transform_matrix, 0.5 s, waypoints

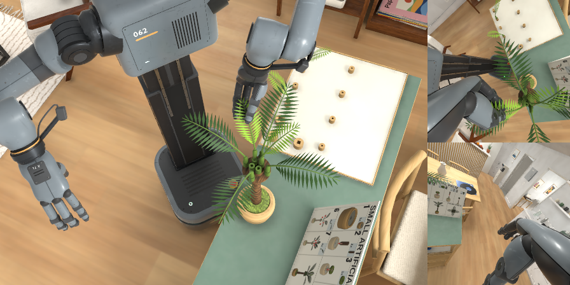R 424 -360 556, 0 0 -100, 100 0 0, 96, tips 17 -13 122, 29 106 123, 6 107 125, -18 107 121. L 413 81 527, 53 -52 -67, 68 -22 70, 0, tips 17 -39 123, 24 -53 125, 6 -51 124, -13 -49 121. Base. Camera 867 -141 1417, -43 12 -89, 42 90 -8
right matrix: 0.000 1.000 -0.001 0.424 1.000 0.000 0.001 -0.360 0.001 -0.001 -1.000 0.556; gripper: 0.096; thumb: 0.017 -0.013 0.122; index: 0.029 0.106 0.123; middle: 0.006 0.107 0.125; ring: -0.018 0.107 0.121
left matrix: 0.509 0.679 0.530 0.413 0.827 -0.216 -0.518 0.081 -0.237 0.702 -0.671 0.527; gripper: 0.000; thumb: 0.017 -0.039 0.123; index: 0.024 -0.053 0.125; middle: 0.006 -0.051 0.124; ring: -0.013 -0.049 0.121
base: 0.000 0.000 0.000

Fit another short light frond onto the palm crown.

right matrix: 0.000 1.000 0.000 0.424 1.000 0.000 0.000 -0.360 0.000 0.000 -1.000 0.556
left matrix: 0.509 0.678 0.530 0.413 0.827 -0.216 -0.518 0.081 -0.237 0.702 -0.671 0.515; thumb: 0.021 -0.068 0.109; index: 0.022 -0.035 0.116; middle: 0.006 -0.044 0.120; ring: -0.013 -0.044 0.119
